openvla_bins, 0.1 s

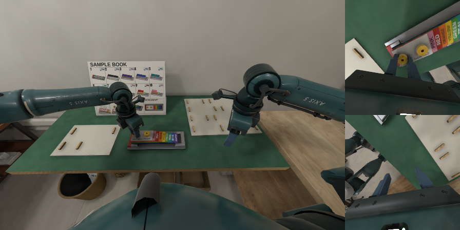R 204 71 411, 0 73 68, 47 -60 65, 66. L -169 82 518, 0 73 69, 77 44 -47, 25. Base. Camera 1361, 0 -73 -68

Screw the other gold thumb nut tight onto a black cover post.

128 128 128 128 128 128 153 128 128 128 128 128 128 49 128 128 128
